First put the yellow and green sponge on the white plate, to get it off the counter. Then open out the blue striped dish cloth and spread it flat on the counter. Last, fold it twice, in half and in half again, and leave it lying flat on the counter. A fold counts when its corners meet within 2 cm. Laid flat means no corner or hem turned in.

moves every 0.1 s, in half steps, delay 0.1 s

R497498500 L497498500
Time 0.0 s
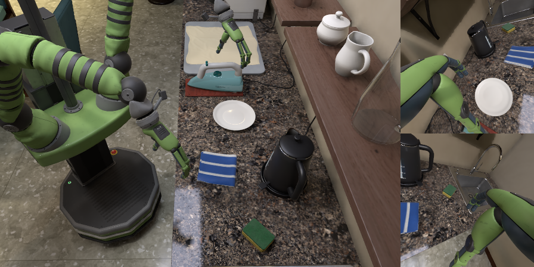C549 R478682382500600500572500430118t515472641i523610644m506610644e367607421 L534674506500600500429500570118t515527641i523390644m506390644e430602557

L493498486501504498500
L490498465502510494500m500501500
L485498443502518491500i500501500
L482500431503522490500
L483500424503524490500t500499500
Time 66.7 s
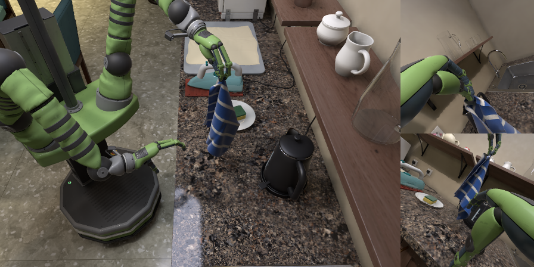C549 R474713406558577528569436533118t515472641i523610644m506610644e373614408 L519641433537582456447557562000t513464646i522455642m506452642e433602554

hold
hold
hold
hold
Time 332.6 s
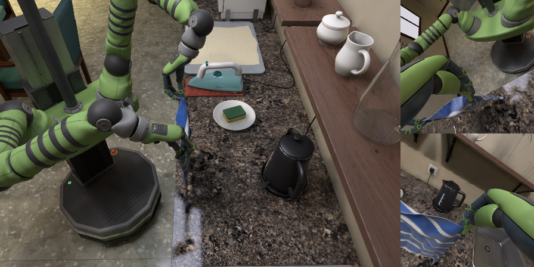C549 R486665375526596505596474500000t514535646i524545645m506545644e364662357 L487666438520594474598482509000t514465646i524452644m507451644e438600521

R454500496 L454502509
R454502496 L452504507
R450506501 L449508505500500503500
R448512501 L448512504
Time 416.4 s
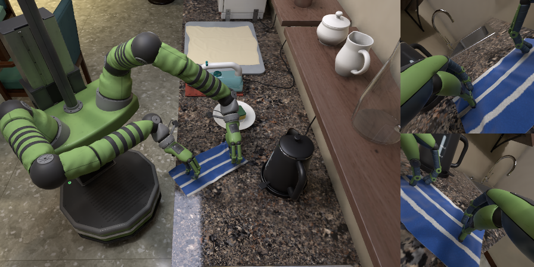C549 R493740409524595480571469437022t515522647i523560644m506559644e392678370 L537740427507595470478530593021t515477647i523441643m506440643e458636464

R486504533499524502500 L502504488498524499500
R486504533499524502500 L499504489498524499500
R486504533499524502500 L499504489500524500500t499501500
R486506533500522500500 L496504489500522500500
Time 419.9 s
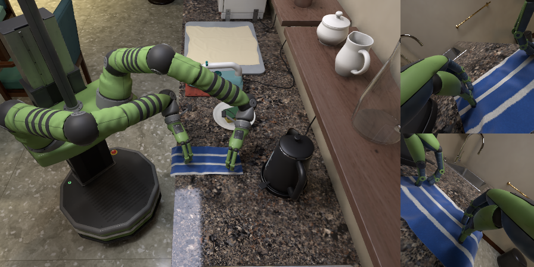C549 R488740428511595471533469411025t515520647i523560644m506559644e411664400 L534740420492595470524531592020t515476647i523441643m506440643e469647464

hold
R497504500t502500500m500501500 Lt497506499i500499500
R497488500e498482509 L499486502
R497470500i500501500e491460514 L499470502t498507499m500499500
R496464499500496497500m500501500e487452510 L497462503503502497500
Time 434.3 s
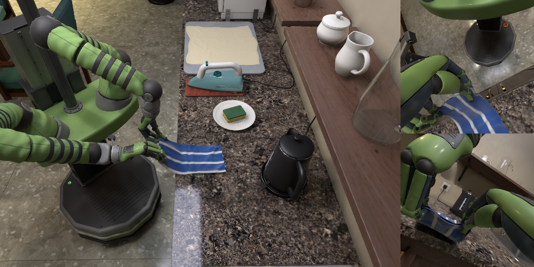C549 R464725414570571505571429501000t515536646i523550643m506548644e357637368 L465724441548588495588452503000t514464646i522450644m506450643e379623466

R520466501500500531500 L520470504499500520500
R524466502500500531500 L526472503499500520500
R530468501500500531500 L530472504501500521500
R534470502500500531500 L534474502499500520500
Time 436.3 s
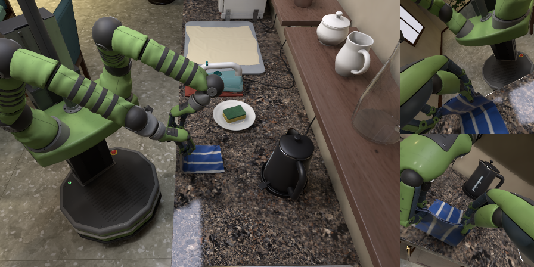C549 R486713414513599506599487501000t515537646i523550643m506548644e372611415 L486713441498600495600502504000t514464646i522450644m506450643e429622463

R516496500499500507500 L516498500
L509498502
hold
hold
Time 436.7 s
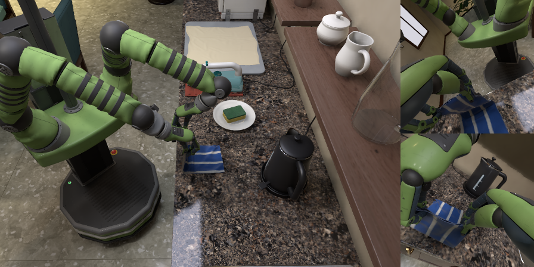C549 R489712414509599505600491501000t515537646i523550643m506548644e376612418 L489713441493600495600507503000t514464646i522450644m506450643e434624462

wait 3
L497498500
R496498499
L496498499
hold
hold
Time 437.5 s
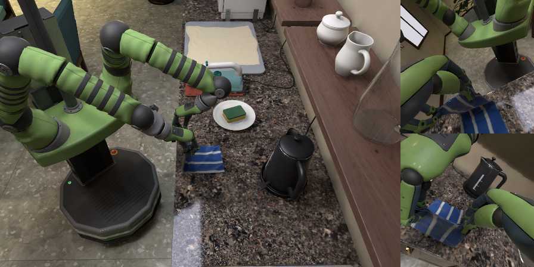C549 R489712413509599505600491501000t515537646i523550643m506548644e376612418 L489713441493600495600507503000t514464646i522450644m506450643e434624462

hold
R506500502500500503500 L506500502500498503500
R513502503499500504500e523508522 L513502503498498506500e534504510
R522506505499500507500e534514528 L522504505498498509500e547504515
R526506506498500509500e538516529 L525504505497498510500e556504520
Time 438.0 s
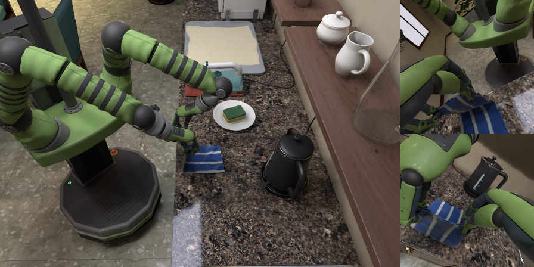C549 R490713413507600505600492501000t515537646i523550643m506548644e377613419 L489713440492599494600509504000t514464646i522450644m506450643e436625462

R528506507500500510500e541520526 L526504503497498510500e557510519
R529506503500500510500 L527504502495498512500e558512517
R532506503500500510500 L529506503497498513500e560516516
R533508501498500512500 L530508504497498513500e561520517
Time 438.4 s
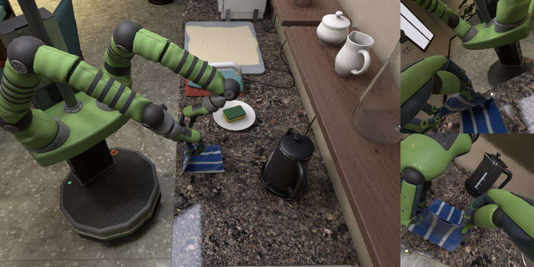C549 R494714414502600505600498501000t515537646i523550643m506548644e383615424 L494714441486599493599515505000t514464646i522450644m506450643e444625466

R536510504498498512500 L530510504497498513500i499510496e563524515
R536510504498498512500 L532512505496496515500e563528515
R536512504498498512500 L533512504496496515500m500504498e563530515
R536512501498500512500 L533512504496496515500t501485498e564534517
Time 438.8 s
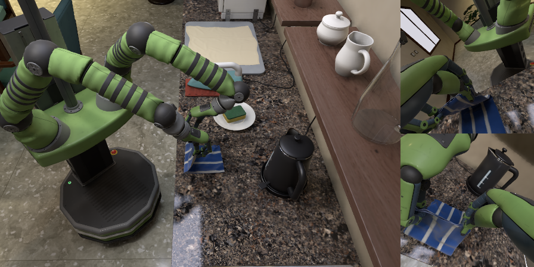C549 R500716415495600504600505502000t515537646i523550643m506548644e390620427 L498716441478597491597523506000t515464646i524450644m506450643e453628468

R536514501498500512500 L533514504497496516500e564536517
R536514504500500510500 L533516504497496516500e561538517
R533516504500498510500 L533518504497494516500e561540517
R530518504500498510500 L532518505497494513500e558540517
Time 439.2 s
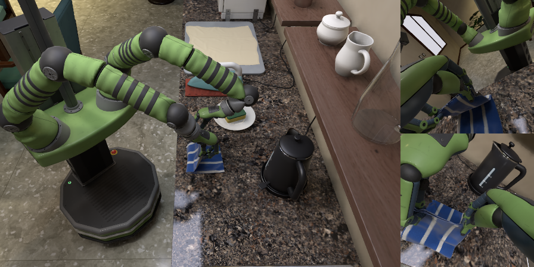C549 R505718415489599504599511502000t515537646i523550643m506548644e398627430 L504718442470595489595531508000t515464646i524450644m506450643e463634471

R529520503498498512500 L530518504497494513500e557540519
R529518503500500510500 L527520504497494513500e556540523
R529518503498500509500 L526522503499494514500e560542528
R526520503498498509500 L526522503499494514500e562542535
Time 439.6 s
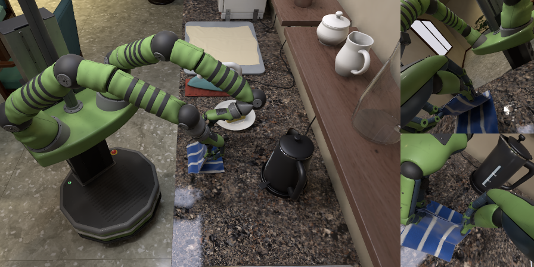C549 R510721415483598503599517502000t515537646i523550643m506548644e405634431 L509721442463592487592538510000t515463646i524450644m506450643e472639474

R523520503498498509500 L524522502497496513500e559542538
R520520504498498509500 L523522503497494513500e556540539
R519520502499500507500 L522522502498494512500e552540538
R519518502499500507500 L519520502500494510500e548540537
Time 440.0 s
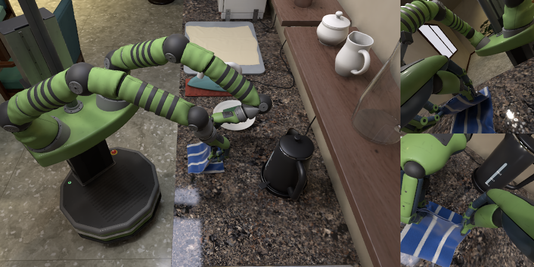C549 R514725416478598502598522503000t515537646i523550643m506548644e410642432 L513725442456589485588546512000t515463646i524450644m506450643e481645480

R517520501499500507500 L517520501500496510500e544540534
R517520501501498506500 L516520503498496509500e540540530
R514518501501498506500 L514518501498496509500e535538526
R512516502 L512516502499496507500e531536523
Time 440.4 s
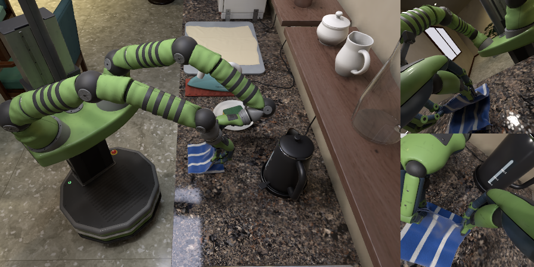C549 R517728416474597502597526503000t515537646i523550643m506548644e415650432 L516729443452586483585550514000t515463646i524450644m507450643e488651485

Le521528515
R502504501499500502500 L502502501500498503500
R497500500
hold
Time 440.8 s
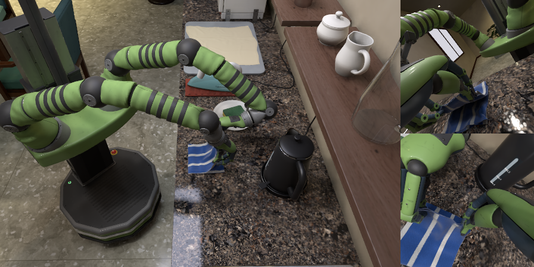C549 R519730416473596502596527504000t515537646i523550643m506548644e417655431 L517730443450585483583553515000t515463646i524450644m507450643e492655488

L497498500
hold
R498500499 L498502499
R501504498 L501504498499500502500e512516507
R506508499 L506508499500498503500e518526512
R507512501 L508512499501498506500e525534520
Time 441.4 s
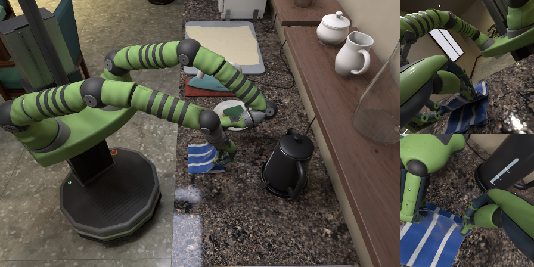C549 R519730416472596501596528504000t515537646i523550643m506548644e418656431 L517731443449584482583553515000t515463646i524450644m507450643e492656488

R508514499 L510516500501498506500e528540520
R508516499499500502500 L510518500499500507500e528546523
R507516498 L510520500498498506500e529550524
R507518501 L510520500499498507500e530552527
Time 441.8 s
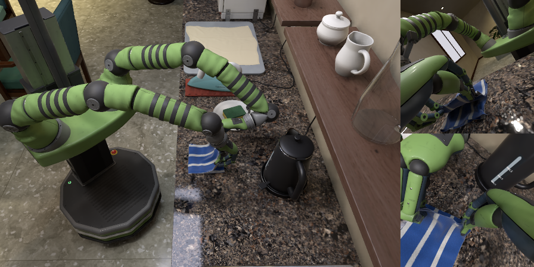C549 R521733416472596501596528504000t515537646i523550643m506548644e419659431 L519733443447583482581556516000t515463646i524450644m507450643e496660492

R506516499 L510520500499498507500e530554530
R506516499498498499500 L510516500499498507500e530556530
R504518498 L509516502499498507500e526554529
R506516499 L507514501499498507500e522554526
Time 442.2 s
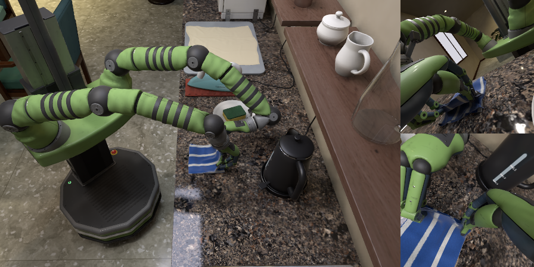C549 R522736416472596501596528504000t515537646i523550643m506548644e421664430 L521736442444580481579559516000t515463646i524450644m507450643e500668496

R503512500 L504510501e518542520
Le511530512
hold
hold
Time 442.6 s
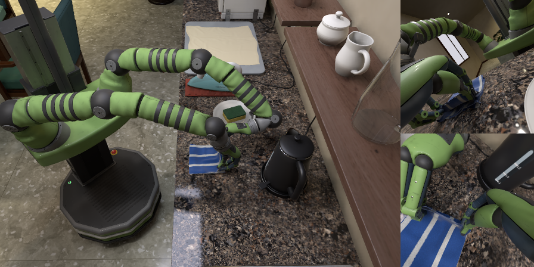C549 R524738416472596500596528504000t515537646i523550643m506548644e422667430 L522739443441579481577562517000t515463646i524450644m507450643e503674500

hold
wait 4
R494496501
hold
hold
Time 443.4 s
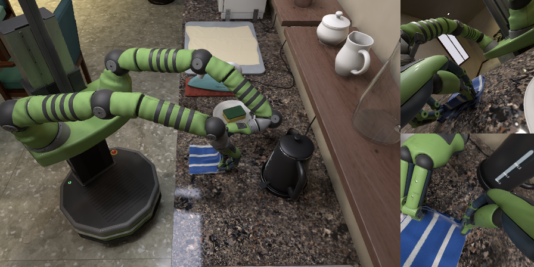C549 R524738416472596500596528504000t515537646i523550643m506548644e422667430 L522739443441579481577562517000t515463646i524450644m507450643e503674501

R496498499
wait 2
Rt501513498i499492497 L494496501t501487498
R496496502t500505500i499496499m500498499 L494494501t501494500i498505498m499502499
R496494502t500495500i500502500m500504499 L493492499t500504500i499499499m500498500
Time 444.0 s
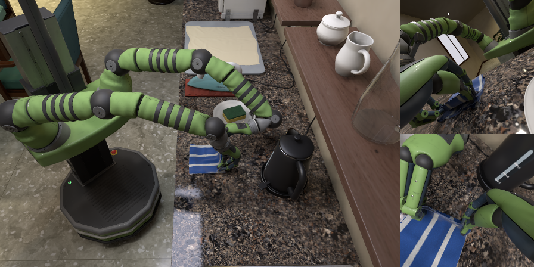C549 R524738415472596500596528504000t515536646i523550643m506548644e422667430 L522739443441579481577562517000t515463646i524450644m507450643e503674501

Ri500501500m500502499 Lt500505501i499500500m500499501
R496494499t500489500i500506500m500508499 L494492498t501510501i500494500m500494500
R496494499t500494500i500502500m500503500 L496492499t501506500i500498500m500498500
Rt500491501i500506501m500507501 L496490499t500507500i500494500m500494500
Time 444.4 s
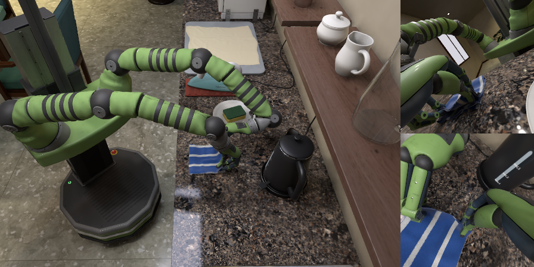C549 R524738416472596500596528504006t515532646i523552643m506552643e422667430 L522738442441579481577562517006t515469646i523448644m506448644e503673501

Rt500496500i500502500m500502501 Lt500503500i500497500m500497500
R494496501t500493500i500507500m500506500 L494492501t500506500i500494500m500494500
Rt500498500i500503500m500502500 L494492501t500503500i500498500m500498500
R494496501t500494500i500506500m500506500 L496492499t500506500i500495500m500495500
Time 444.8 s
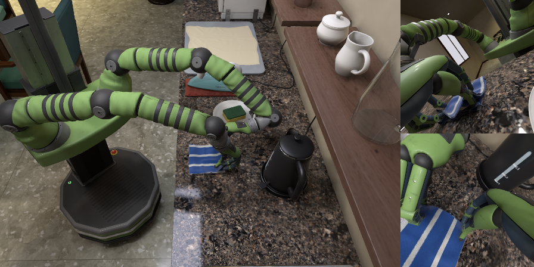C549 R524737416472596500596528504019t515524647i523558644m506558644e422667430 L521737442441579481577562517017t515475646i523443644m506442644e503673501

R497496500 L496492499m500497500
R497496500t500496500
hold
hold
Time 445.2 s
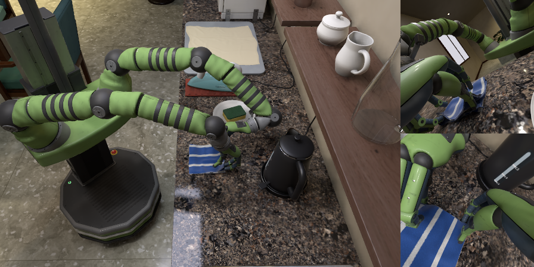C549 R524737416472596500596528504030t515519647i523563644m506564644e422667430 L521736442441579481577562517027t515480647i523438644m506438644e503672501

hold
Rt500497500i500503500m500503500 L500496500m500499500
R496496502500500497500 L504496501500500497500t500501500i500499500
R497494500t500493500i500507500m500507500 L509496502m500499500
R497494500499500494500t500497500i500502500m500502500 L510496503501500496500t500502500i500499500m500499500
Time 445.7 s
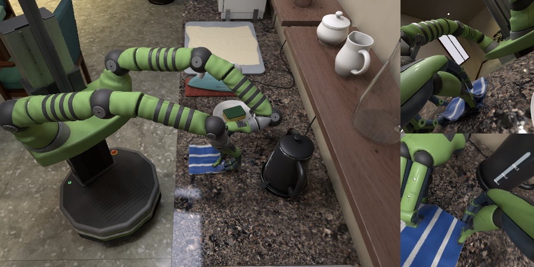C549 R524737416472596500596528504036t515516647i523566644m506567644e422667430 L522736442442579481577561517029t515481647i523437644m506437644e503672501

R498494499t500494499i500506500m500505500 L510494503499500494500i500499500e503514503
R500496500499500494500t500497500i500503500m500502500 L510494503501500493500t500502500i500499500m500499500e503512505
R499494502499500494500t500495499i500505500m500505500 L510494503501500493500e503508505
R499494502499500494500t500498500i500502500m500502500 L510494503501500493500i500499500m500499500e502506501
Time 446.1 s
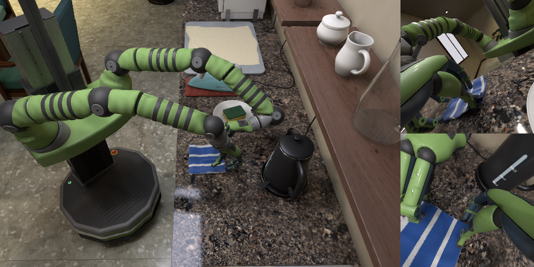C549 R524737416475597500597525504047t515510646i523572644m507572644e421665430 L524736443444580481579559517032t515483647i523436644m506436644e503673501

R497494500499500494500t500497500i500503500m500503500 L509494502501500493500e500504497
R497496500499500494500t500497500m500502500 L507496504499500494500t500501500i500499500m500499500e500506497
R497496500501500496500i500502500m500503500 L506494502499500494500
R499494502501500496500 L505492504499500494500
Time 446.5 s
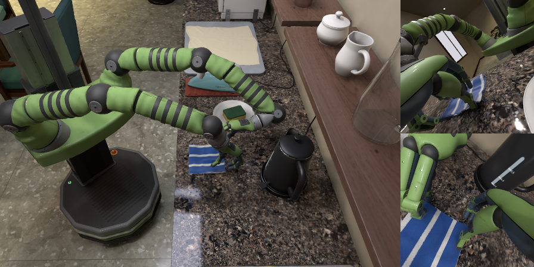C549 R525736416477597500597523504054t515506646i523575644m507575644e420662431 L526735443447582481581556517033t515483647i523435644m506435644e503673502

hold
hold
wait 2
R496488499 L497498500500500497500
R494478498 L497500500499500494500
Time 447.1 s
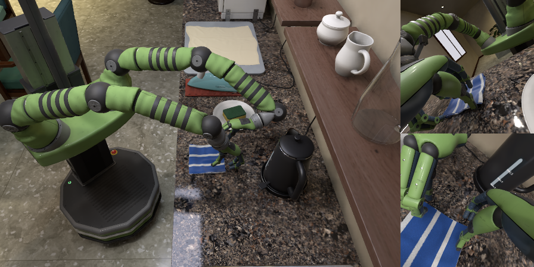C549 R525736416479598500598521504056t515506646i523576644m507577644e420660431 L527735443448583481582555517034t515484647i523435644m506435644e503672502

R491468498 L494502501500500490500
R488464498500500497500 L494502501499500489500e493478496
R486466499502502494500 L494502501500500487500e491474492
R484466497503502490500 L494504501500500487500e489474491
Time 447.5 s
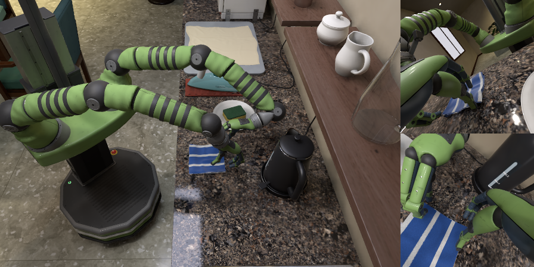C549 R524732415479598500598521504056t515506646i523576644m507577644e419658431 L527736443451585481584552517034t515484647i523435644m506435644e502669502

R479466493503504487500 L494504501500500487500e489474494
R475466492504504485500 L494504501500500487500e490474497
R471466491504504483500 L493504502501500486500e490474497
R468468489505504481500 L492506501500500487500e488474495
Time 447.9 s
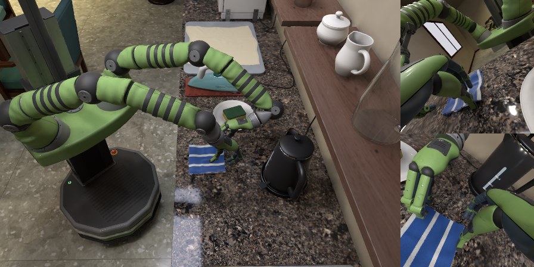C549 R522727415485599502599515503056t515506646i523576644m507577644e414648430 L527737443457588481587546517034t515484647i523435644m506435644e501664501

R466470485505504481500 L490506500500500487500e487474494
R464470481507504482500 L488504498499500489500e486476491
R463474479506504484500 L490502500e489482494
R461476478506504484500 L490500500
